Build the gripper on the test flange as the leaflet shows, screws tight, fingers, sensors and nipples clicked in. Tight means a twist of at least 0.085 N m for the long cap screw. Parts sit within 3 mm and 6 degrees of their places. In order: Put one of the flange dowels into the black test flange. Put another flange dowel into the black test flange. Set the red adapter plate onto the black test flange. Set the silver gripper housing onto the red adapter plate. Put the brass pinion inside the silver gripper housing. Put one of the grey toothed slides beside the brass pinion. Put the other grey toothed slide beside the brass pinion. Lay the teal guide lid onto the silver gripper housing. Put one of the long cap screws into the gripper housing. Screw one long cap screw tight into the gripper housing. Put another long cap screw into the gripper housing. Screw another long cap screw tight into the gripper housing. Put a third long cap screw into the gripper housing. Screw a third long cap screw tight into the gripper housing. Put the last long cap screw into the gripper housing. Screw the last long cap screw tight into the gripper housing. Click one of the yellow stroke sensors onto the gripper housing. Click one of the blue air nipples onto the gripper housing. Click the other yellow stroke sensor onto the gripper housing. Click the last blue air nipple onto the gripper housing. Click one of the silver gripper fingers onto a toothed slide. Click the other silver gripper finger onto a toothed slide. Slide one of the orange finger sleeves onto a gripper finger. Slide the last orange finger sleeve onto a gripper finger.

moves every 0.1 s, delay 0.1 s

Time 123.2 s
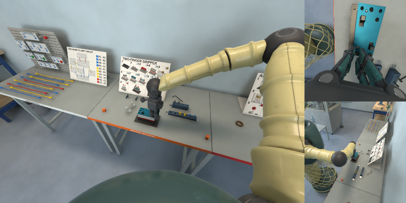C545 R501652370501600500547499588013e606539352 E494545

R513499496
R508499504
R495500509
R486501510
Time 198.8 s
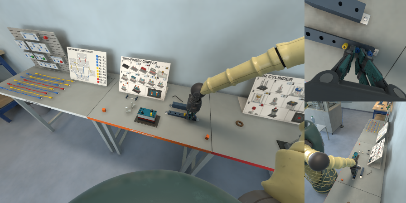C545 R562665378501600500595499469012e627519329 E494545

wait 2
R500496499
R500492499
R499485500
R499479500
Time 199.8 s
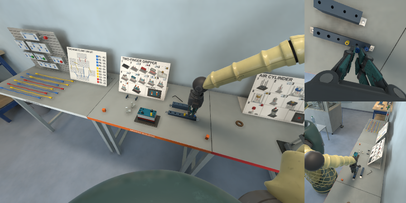C545 R562652378501600501596500472012e630512321 E494545

R475483499499479500500
R467487499499472500500
R463490499500468500500
R461491498500466500500
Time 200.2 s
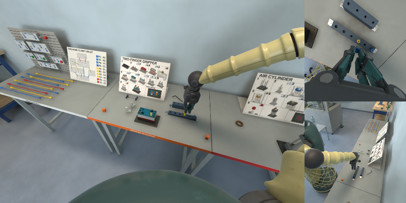C545 R550645378501600500600499508012e625511325 E494545

R462492497500466500500
R462494498500466501500
R461496498499466501500
R462497498500466501500
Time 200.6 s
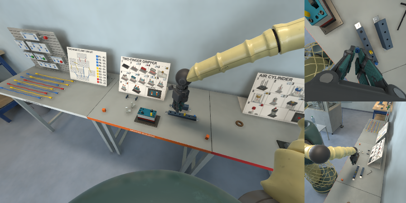C545 R533641377501600500582499557012e616512333 E494545

R462499498500466501500
R462500497500466500500
R463501498500468500500
R467503498500471501500
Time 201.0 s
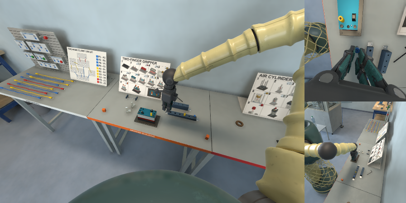C545 R517641376501600500542499591012e605514342 E494545

R476503498500478501500
R485503499500486500500
R493502500500493500500
hold
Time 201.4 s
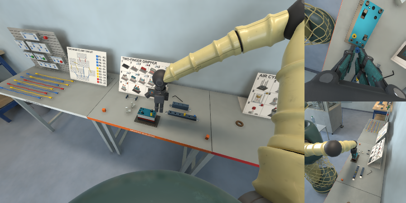C545 R507643376501600500514500599012e600516346 E494545

hold
hold
R498500499
R496501500
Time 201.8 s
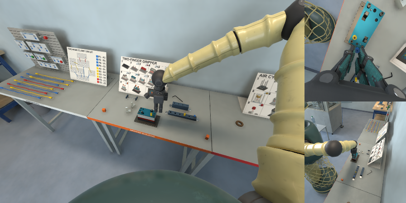C545 R507643376500600500514500599012e600517346 E494545

R496503500
R496505500
R498506500
R499507500
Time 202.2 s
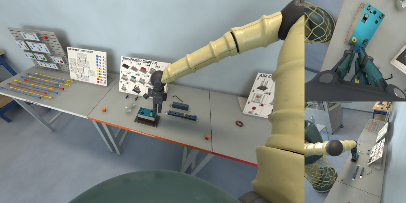C545 R506644376501600500514500599012e599517347 E494545

R500508499
R500508499
R500508500
R499507500
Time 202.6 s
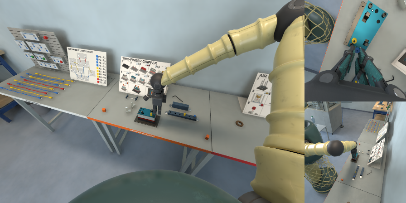C545 R505648376501600500514500599012e597519348 E494545

R500505500
R500504500
hold
hold
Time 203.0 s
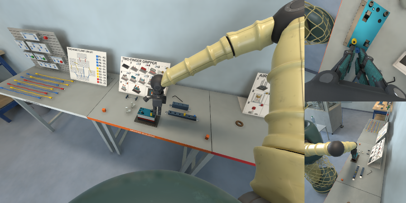C545 R505649376500600500514500599012e597520349 E494545

R500501500
R500500500
R500499500
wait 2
R500499500500500500514
R500499500500500500509
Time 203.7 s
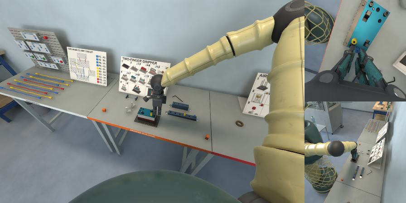C545 R506649376500600500514500599012e598520349 E494545

hold
hold
R499497499
R499494499
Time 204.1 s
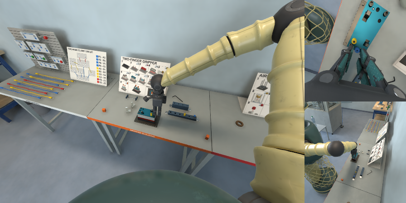C545 R506649376500600500514500599021e598520349 E494545

R500488500
R502482500
R509481500500503500504
R520485502500506499500
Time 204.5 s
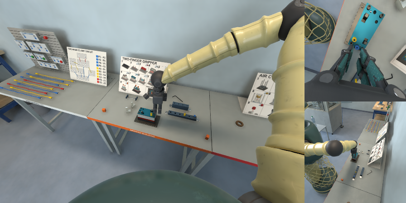C545 R507642376500600500515500599024e601516345 E494545

R533493503500509500500
R545500504500512500500
R553506505500514500500
R554510505500514500500
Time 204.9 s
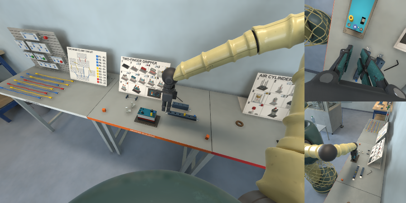C545 R526641378500600500532500595025e616516336 E494545

R553513505500514499503
R552516505500514499500
R550518505500513499503
R547519504500512500500
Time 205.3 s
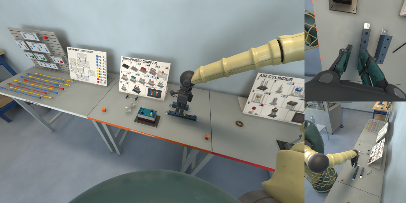C545 R549648379500600500551500586030e632522326 E494545

R538517503500511500500
R526513502500507499500
R514507502500504499500
hold
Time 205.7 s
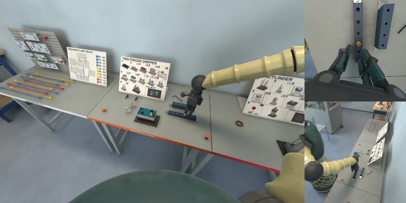C545 R561654380499600500561501579030e639526321 E494545

R500500500
hold
hold
R498503501500500499497
R496507502500500499490
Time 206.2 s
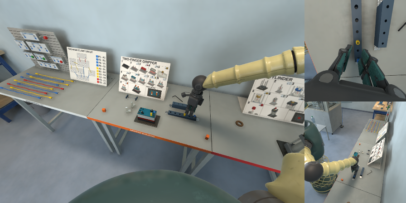C545 R562654380500600500561500579030e639526322 E494545

R495513503501500499494
R495518503
R496518502
R498514501
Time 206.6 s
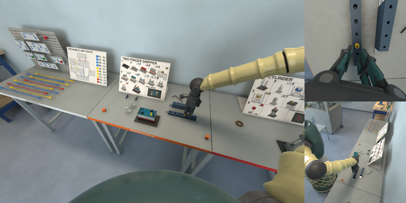C545 R560661382501600500561499579023e635529327 E494545

R499509500
R499505500
hold
hold
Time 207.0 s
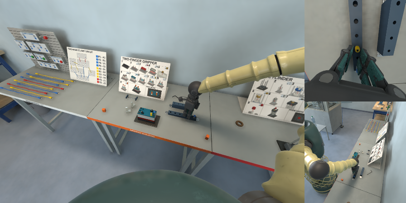C545 R560664382501600500561499579023e634530329 E494545

R500500500500500500477
hold
hold
hold
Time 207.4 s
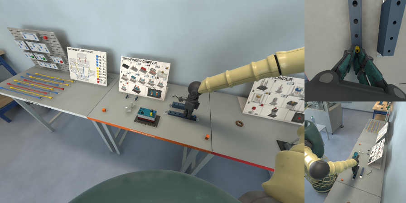C545 R560665382501600500561499579011e634530329 E494545

hold
hold
R499495499
R499490499
R500483500
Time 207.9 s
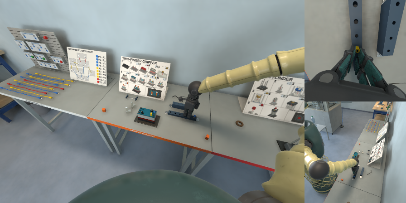C545 R559663382501600501561499579011e635529328 E494545

R500477500
R498474499
R495474500499499500500
R485476501499496500500
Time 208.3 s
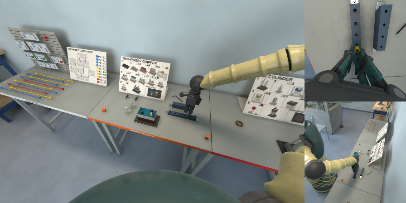C545 R559652382501600500561499579011e636524323 E494545

R472478501500494500500
R458481502500492500500
R449485502500490500500
R444488502500489500500
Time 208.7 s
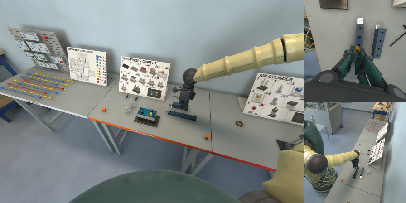C545 R542643383501600500551499586011e626518330 E494545

R443490502500488500500
R443492502500488500500
R443493502500488501500
R443494503500488501500
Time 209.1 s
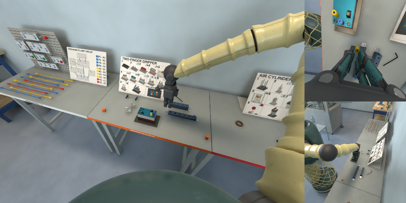C545 R517639384502600500534499594011e606515342 E494545

R444497502500488501500
R447503502500489501500
R452508502500490501500
R464509502500493501500
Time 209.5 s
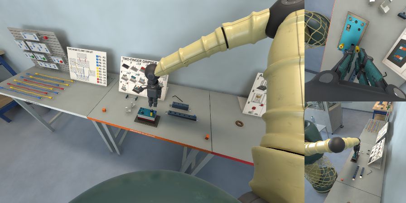C545 R494640386501600500518500598011e588517351 E494545

R478508501500496501500
R490505501501498501500
hold
R501500500500500500500
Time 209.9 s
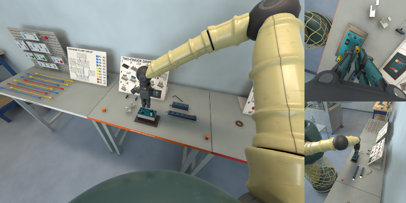C545 R488643386501600501514499599011e582519354 E494545

hold
hold
R498500500
R497501500500500499500
R496503500
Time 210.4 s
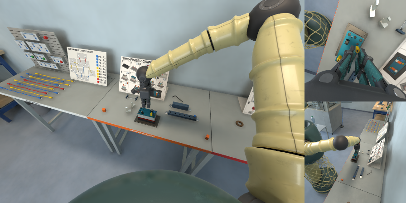C545 R488643386501600500514500599011e582519354 E494545

R496505501500500499500
R498506500
R499506500
R500507500
